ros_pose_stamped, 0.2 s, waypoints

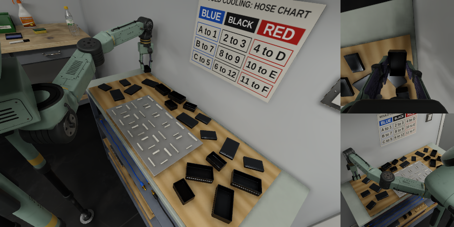R 791 383 941, 1 1 -100, 98 -19 1, 42. Base. Camera 280 -469 1392, 51 57 -65, 78 -62 7
pose: {position: {x: 0.7910, y: 0.3825, z: 0.9406}, orientation: {x: -0.772, y: -0.636, z: -0.005, w: 0.001}}
gripper: {position: 0.0418}
base: {forward: 0.0000, left: 0.0000, turn_left: 0.000}

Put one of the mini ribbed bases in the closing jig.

pose: {position: {x: 0.7208, y: 0.3239, z: 0.9480}, orientation: {x: -0.869, y: -0.494, z: 0.001, w: 0.001}}
gripper: {position: 0.0332}
base: {forward: 0.0002, left: -0.0002, turn_left: 0.000}
